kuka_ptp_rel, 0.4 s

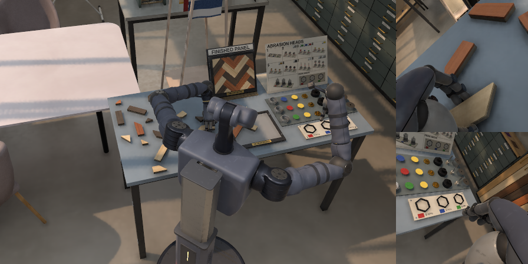R joints 77 36 -30 99 51 -115 32, 572 -255 361, 0 0 -100, 100 0 0, 96, tips 15 -12 123, 21 106 124, 4 106 125, -13 107 122, -28 104 102. L joints 70 51 -83 74 114 -93 -114, 484 300 20, 0 0 -100, 70 71 0, 36, tips 15 -21 125, 24 -71 126, 6 -72 125, -10 -40 65, -21 -39 59. Torso joints 704. Base. Camera -859 -386 1530, 61 34 -72, 52 -85 5

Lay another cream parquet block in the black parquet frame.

L: PTP_REL {A1 0.28, A2 0.31, A3 0.18, A4 0.38, A5 0.12, A6 -0.36, A7 0.26}
L: GRIP(17.6)
L: SET_thumb({thumb_x -0.1, thumb_y -4.0, thumb_z -0.7})
L: SET_index({index_x -0.6, index_y 3.7, index_z -0.5})
L: SET_middle({middle_x 0.1, middle_y 1.3, middle_z 0.2})
